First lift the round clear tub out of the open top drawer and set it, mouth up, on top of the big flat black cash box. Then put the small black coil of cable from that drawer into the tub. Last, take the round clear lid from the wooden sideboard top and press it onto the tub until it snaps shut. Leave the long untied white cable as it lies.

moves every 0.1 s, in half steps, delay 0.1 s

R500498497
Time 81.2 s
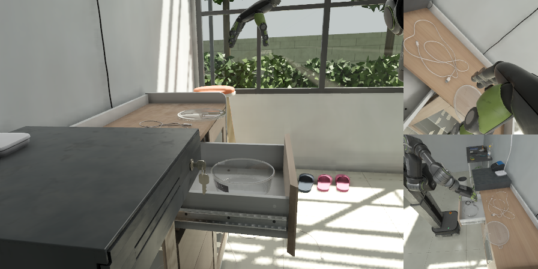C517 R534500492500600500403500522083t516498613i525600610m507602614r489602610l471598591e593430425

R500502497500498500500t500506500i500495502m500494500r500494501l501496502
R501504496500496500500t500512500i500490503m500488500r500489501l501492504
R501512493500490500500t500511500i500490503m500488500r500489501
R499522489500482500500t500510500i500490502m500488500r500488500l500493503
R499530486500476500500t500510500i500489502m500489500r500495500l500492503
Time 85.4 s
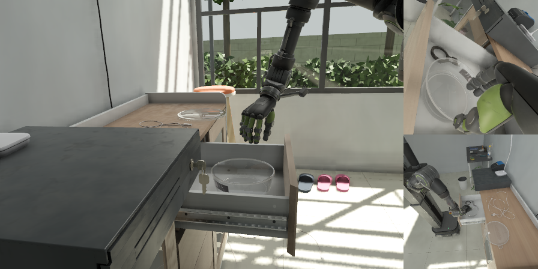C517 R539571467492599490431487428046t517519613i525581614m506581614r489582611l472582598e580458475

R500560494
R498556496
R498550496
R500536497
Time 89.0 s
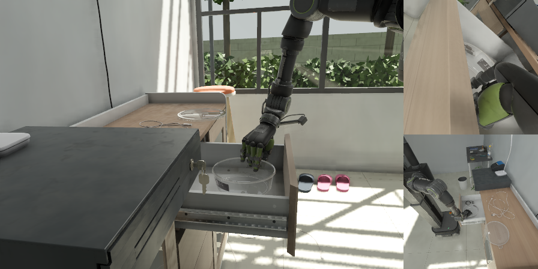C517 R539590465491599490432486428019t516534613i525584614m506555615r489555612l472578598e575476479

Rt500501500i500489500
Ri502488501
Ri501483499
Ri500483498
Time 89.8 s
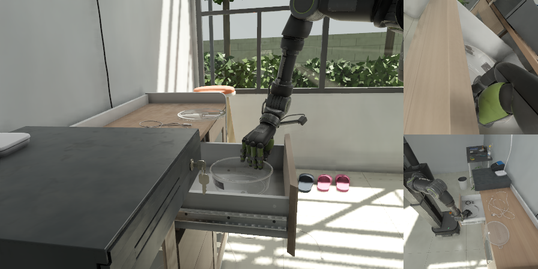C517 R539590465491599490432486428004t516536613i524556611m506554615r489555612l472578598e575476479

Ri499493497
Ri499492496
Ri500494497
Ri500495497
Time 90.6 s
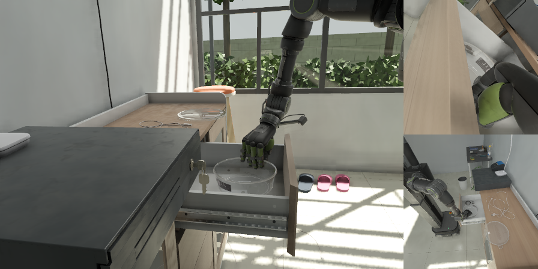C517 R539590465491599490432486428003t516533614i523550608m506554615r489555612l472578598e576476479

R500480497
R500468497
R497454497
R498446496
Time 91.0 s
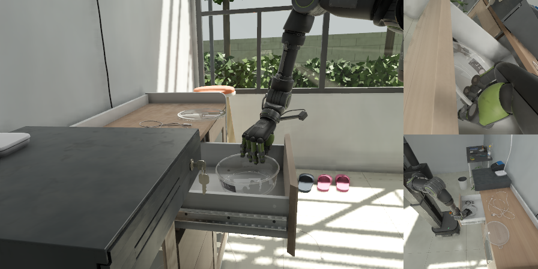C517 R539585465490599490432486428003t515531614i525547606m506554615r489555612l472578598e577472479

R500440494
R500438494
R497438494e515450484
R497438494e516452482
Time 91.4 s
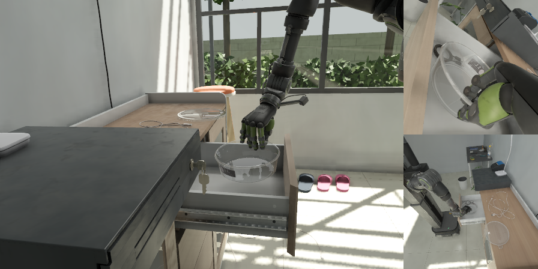C517 R538573465490599490432486428003t515531614i525547606m506554615r489555612l472578598e579461476

R498440496e516454479
R498440496
R498440496
R497440494
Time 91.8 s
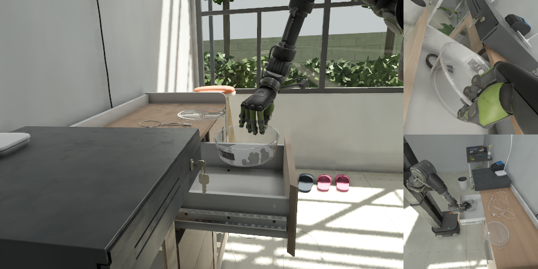C517 R538559464490599490432486428003t515531614i525547606m506554615r489555612l472578598e583449470

R496440496
R496444496
R496450496
R498460496
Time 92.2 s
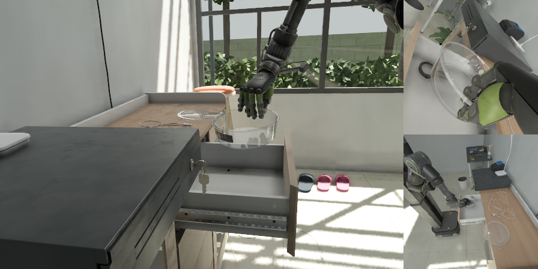C517 R537548463490599490432486428003t515531614i525547606m506554615r489555612l472578598e586441464

R501474496
R501486496
Re504498504
hold
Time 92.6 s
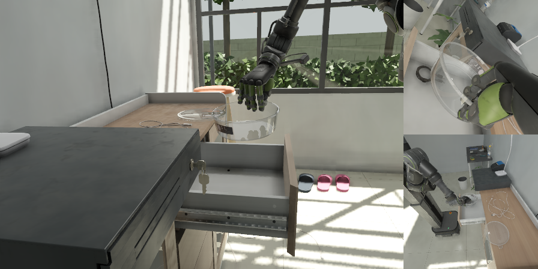C517 R537544463491599490432486428003t515531614i525547606m506554615r489555612l472578598e588439462

hold
hold
R498492496
R494484492500502500500
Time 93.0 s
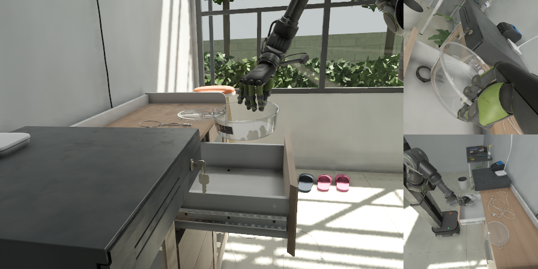C517 R536544463491599490432486428003t515531614i525547606m506554615r489555612l472578598e588439462

R491472483499504501500
R486462477499508501500
R482450473499510501500
R480442468499512501500
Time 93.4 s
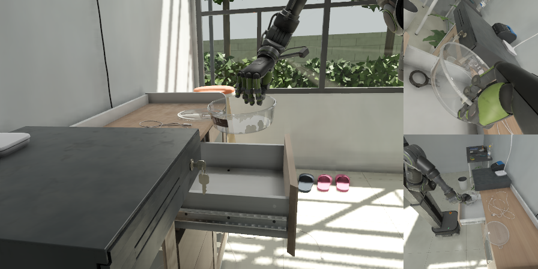C517 R534536459489599490429485431003t515531614i525547606m506554615r489555612l472578598e591434456

R476442467499512501500
R471448466499512501500e524478465
R468458461497512503500
R465464455497512503500
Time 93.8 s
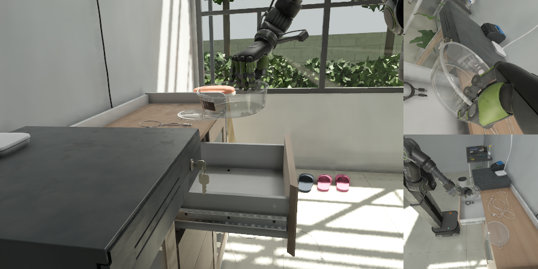C517 R528526452487599489423483438003t515531614i525547606m506554615r489555612l472578598e595429448

R461470451499512501500
R458478448500512503500
R455486446499512504500
R455492443497510503500
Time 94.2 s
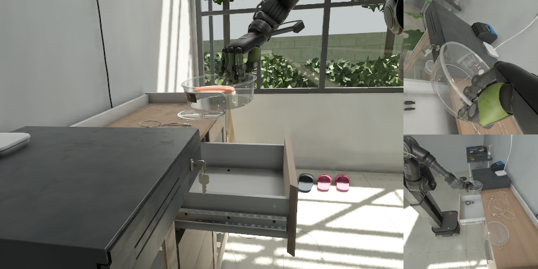C517 R520521443485598490419482444003t515531614i525547606m506554615r489555612l472578598e596428443

R453494444497510503500
R453494444499512501500
R453494442500512503500
R456494441499512504500e486506479
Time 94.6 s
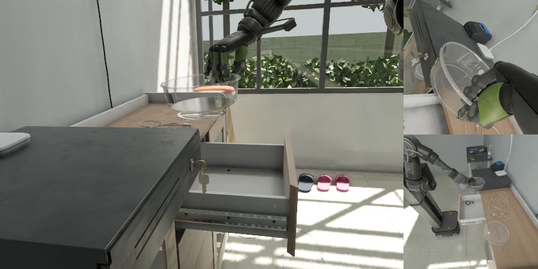C517 R510520432484598490415481451003t515531614i525547606m506554615r489555612l472578598e593429437

R455492443499512504500e486508482
R453490444497512503500e483510480
R453492442499512501500e481510494
R453492442499512501500e480512498
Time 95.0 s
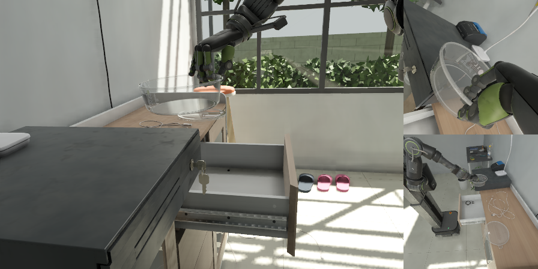C517 R499519418481598491411479460003t515531614i525547606m506554615r489555612l472578598e588431432

R453492444497512503500
R455492446499512504500
R456494444499512504500
R455496446499512504500
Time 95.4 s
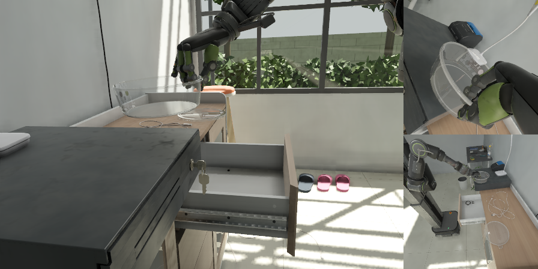C517 R490518407479597492408477468003t515531614i525547606m506554615r489555612l472578598e584435428

R456504447499510501500
R458510446499510501500e457530523
R459516450500510503500e452536538
R460518458500510503500e453542528
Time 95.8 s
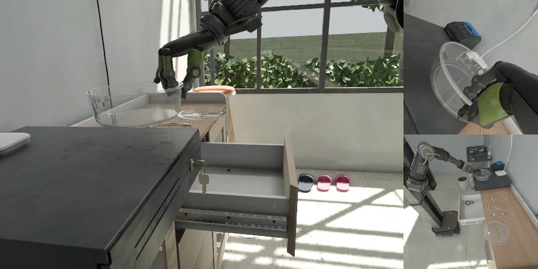C517 R482520397478597492406476474003t515531614i525547606m506554615r489555612l472578598e578439428

R461522462499506501500e458546508
R467524468497506503500e463544502
R478520477e473534500
R486512485500502503500e483522501
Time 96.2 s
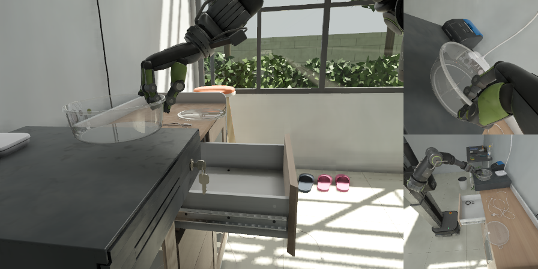C517 R475526390477597493405476480003t515531614i525547606m506554615r489555612l472578598e569448432

R494504492
hold
hold
hold
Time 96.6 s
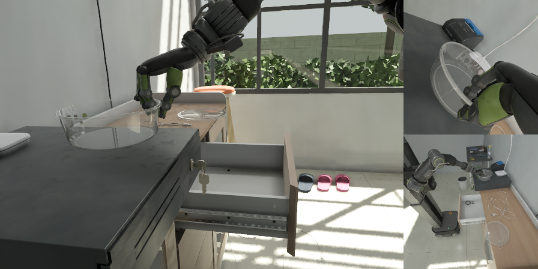C517 R474527389476597493405475480003t515531614i525547606m506554615r489555612l472578598e567451432

R501502501
R500506500e495508509
R501510499e492512512
R501510499e492512512
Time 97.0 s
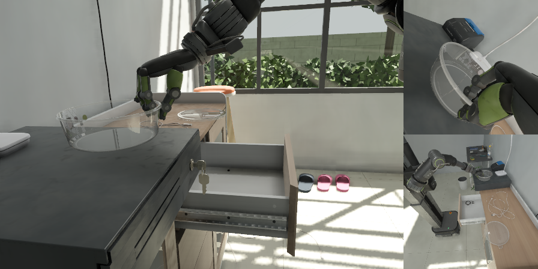C517 R474529389476597493405475480003t515531614i525547606m506554615r489555612l472578598e566452433

R503510500
R501506499
R501506499
R501504499
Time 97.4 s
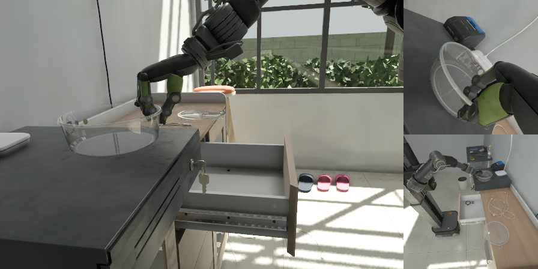C517 R474531389476597493405475480003t515531614i525547606m506554615r489555612l472578598e565454434

hold
R501500499
R501500499
hold
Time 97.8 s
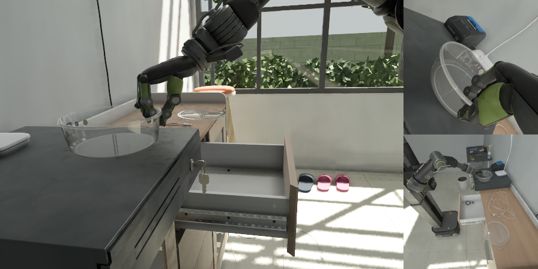C517 R474531388476597493405475480003t515531614i525547606m506554615r489555612l472578598e565454434

hold
Rt500502500i499500500
Rt500499500i500499500r500499500
Ri500501500m500501500r500501500l500501500
Rt500498500i501501500m500502500r500504501l500502500
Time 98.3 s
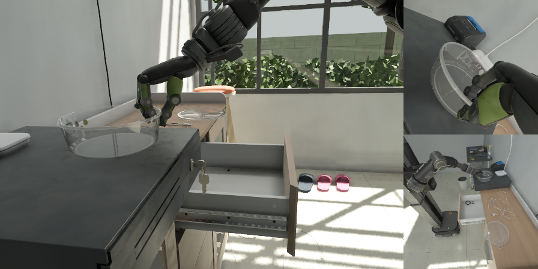C517 R474531388476597493405475480004t515530614i525548606m506554615r489555612l472578598e565454434

Rt500498500i501502501m500503500r500504500l500503499
Rt500498500i501503502m500504500r500504500l500503499
Rt501494499i502513505m500510499r500508499l500507498
Rt501491499i501520506m500515500r500514499l500511497
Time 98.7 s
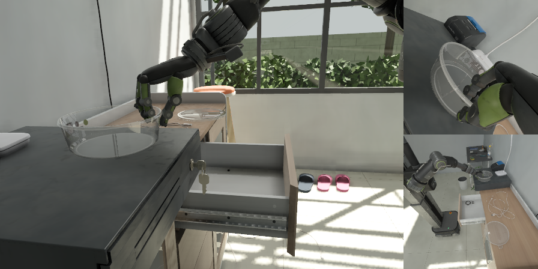C517 R474531388476597493405475480010t515528614i526551608m506558614r489559612l472578598e565454434

Rt501487499i501524505m500518500r500518500l499514495
Rt500489500i499520503m500515501r500512500
Rt500494500i498513501m500511500r500511500
Rt500499500
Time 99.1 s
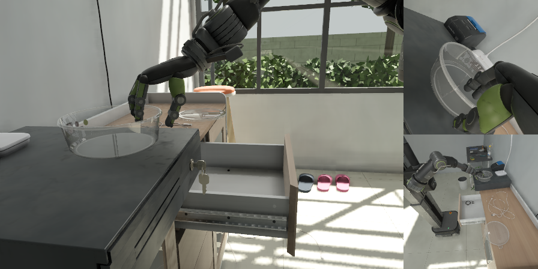C517 R473531389476597493405475480047t516515614i527579614m506578615r489577612l472591594e565454434

Rt500503500i498502500l500502499
Rt500504500l500501500
Ri499500500l500499500
Rl500498501
Rl500497501
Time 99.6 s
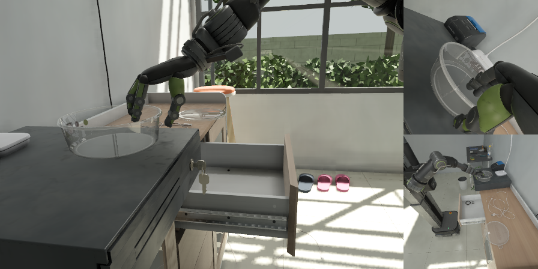C517 R473531389476597493405475480046t516519614i525581614m506581614r489582612l472590595e565454434

Rl500496502
hold
R503494500l500497501
R503488500l500496501
R506472500l500496501
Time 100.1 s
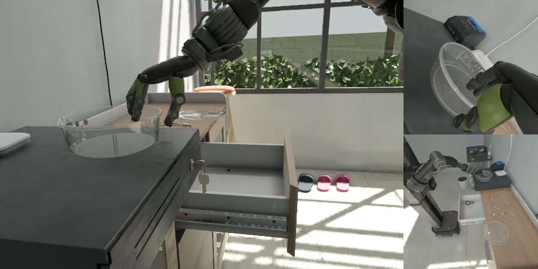C517 R474531389476597493405475480046t516519614i525581614m506581614r489582612l472586596e565454434

R507454501l500497501
R512444505l501497501
R519444509501496499500
R531458517503488497500l501500500
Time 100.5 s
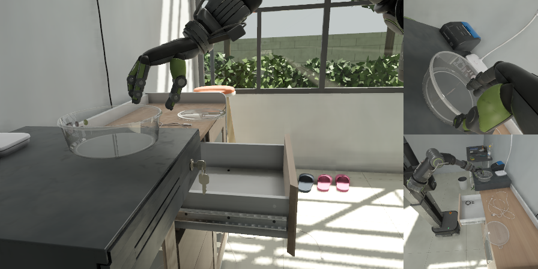C517 R475522389476597493405475480046t516519614i525581614m506581614r489582612l472582597e568449435

R543476528503482494500l500501500
R554494535503476494500
R563510541504474493500
R567516545505472491500
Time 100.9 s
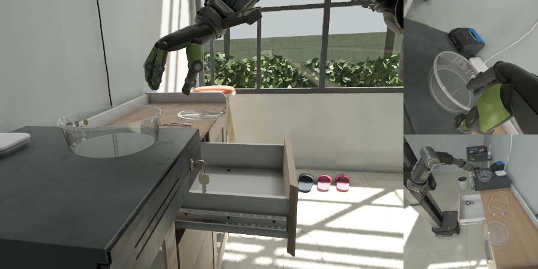C517 R486518397480598492409479464046t516519614i525581614m506581614r489582612l472582597e575444450

R567518545505470491500
R567518545504468493500
R565518545504470493500
R562520542505470491500
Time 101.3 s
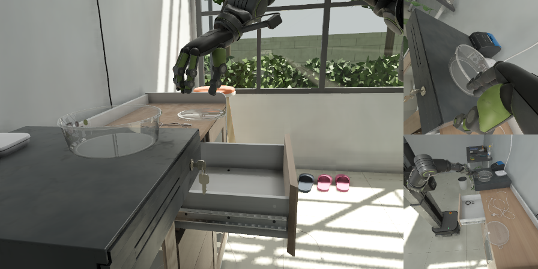C517 R499521406487599492418484445046t516519614i525581614m506581614r489582612l472582597e581450470

R557526538505470491500
R550534531507470493500
R540544525505470494500
R531552520504468496500
